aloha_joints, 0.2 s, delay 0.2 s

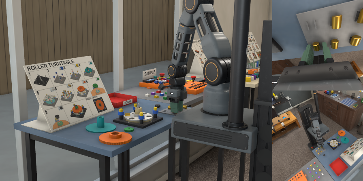R joints 26 24 138 -1 18 -24, 326 -130 26, -1 0 -100, -3 -100 0, 30. Torso joints 490. Base. Camera -470 1409 496, 54 -81 -22, -83 -56 0
[0.453, 0.425, 2.411, -0.011, 0.310, -0.413, 0.31, 0.490, 0.000, 0.000, 0.000]

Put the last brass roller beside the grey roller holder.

[0.430, 0.264, 2.418, -0.008, 0.465, -0.407, 0.31, 0.490, 0.000, 0.000, 0.000]
